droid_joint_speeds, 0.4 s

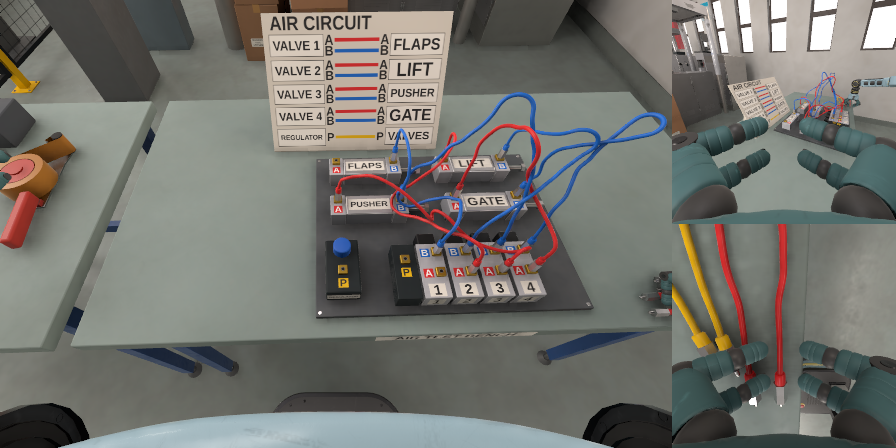R joints -32 64 28 79 65 -77 157, 299 -643 820, 0 -9 -100, -100 -3 0, 26, tips 18 -21 109, 19 21 109, -19 21 109, -19 -21 109. L joints -12 50 41 88 137 -89 18, 416 424 1123, 49 -87 0, -87 -49 1, 26, tips 19 21 109, 19 -21 109, -19 -21 109, -19 21 109. Torso joints 723. Base. Head 0 57. Camera 121 0 1410, 54 0 -84, 0 -100 0

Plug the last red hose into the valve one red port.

[0.11, 0.03, -0.14, -0.07, 0.01, 0.03, 0.00, 0.77, 0.000, 0.000, 0.000, 0.000, 0.000, 0.000, 0.000, 0.000, 0.000, 0.000, 0.000, 0.000, 0.00, 0.00, 0.00, 0.00, 0.00, 0.00, 0.00, 0.76, 0.000, 0.000, 0.000, 0.000, 0.000, 0.000, 0.000, 0.000, 0.000, 0.000, 0.000, 0.000, 0.000, 0.000, 0.000, 0.000, 0.00, 0.00]
